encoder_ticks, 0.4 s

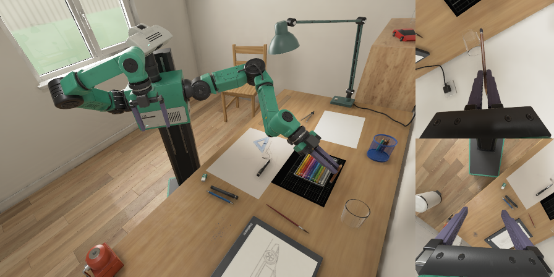R joints 126 20 -77 104 130 -103 93, 330 23 1105, 0 0 -100, 0 100 0, 80. L joints 8 102 -34 101 28 -42 74, 512 604 941, 61 58 -54, -50 81 30, 8. Torso joints 681. Camera 965 223 1499, -79 -3 -61, 8 99 -14
3483,2271,1169,3231,3529,876,3106,80,2143,3209,1663,3198,2363,1570,2890,8,681

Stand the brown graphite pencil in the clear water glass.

3483,2273,1169,3232,3530,875,3107,80,2240,2948,1739,2953,2134,1697,2957,8,681
